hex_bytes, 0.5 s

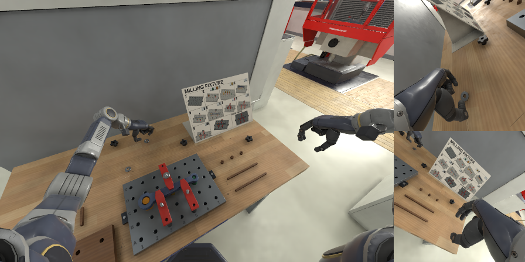R 396 389 320, 0 100 0, -44 0 90, 41, tips 15 19 124, 24 74 125, 7 75 126, -10 40 66, -21 39 60. L -285 597 525, 1 100 -1, -74 0 -67, 24, tips 16 -20 106, 16 -74 108, 6 -43 74, -10 -40 66, -22 -39 59. Base. Head 0 46. Camera 1481, 0 72 70, 100 0 0

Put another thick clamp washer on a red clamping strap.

8008008008008008009338008008008008008008008008008008008008008008007D37FD84F7FA7E37E9C0C800800800800800800800800800800800800800800800800800800800800
